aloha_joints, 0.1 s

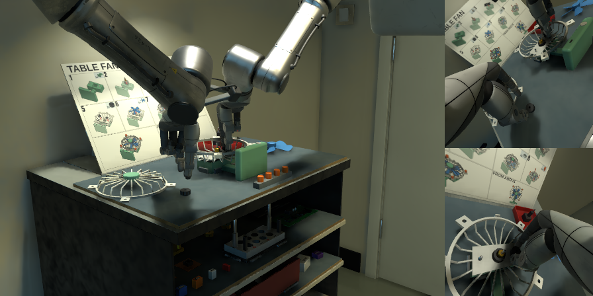R joints 79 27 -116 98 41 -73 142, 632 -64 61, 0 2 -100, 87 -50 -1, 7, tips 16 32 135, 17 63 135, 7 47 73, -11 44 65. L joints 69 53 -120 120 0 -53 113, 519 146 68, 0 0 -100, -95 30 0, 19, tips 14 -26 134, 16 -75 135, 7 -46 80, -11 -44 71. Torso joints 834. Camera -245 675 346, 75 -62 -25, -64 -77 -2
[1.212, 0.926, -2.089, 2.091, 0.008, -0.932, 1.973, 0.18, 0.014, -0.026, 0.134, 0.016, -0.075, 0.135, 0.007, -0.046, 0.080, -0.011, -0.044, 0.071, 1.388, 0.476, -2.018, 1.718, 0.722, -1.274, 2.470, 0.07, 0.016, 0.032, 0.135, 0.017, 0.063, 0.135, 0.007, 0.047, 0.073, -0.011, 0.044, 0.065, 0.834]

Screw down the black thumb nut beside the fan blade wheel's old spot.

[1.212, 0.926, -2.089, 2.090, 0.009, -0.931, 1.973, 0.18, 0.014, -0.025, 0.134, 0.016, -0.075, 0.135, 0.007, -0.047, 0.080, -0.011, -0.044, 0.071, 1.354, 0.383, -1.897, 1.595, 0.964, -1.497, 2.655, 0.00, 0.018, 0.054, 0.128, 0.019, 0.049, 0.130, 0.007, 0.047, 0.070, -0.011, 0.045, 0.063, 0.834]
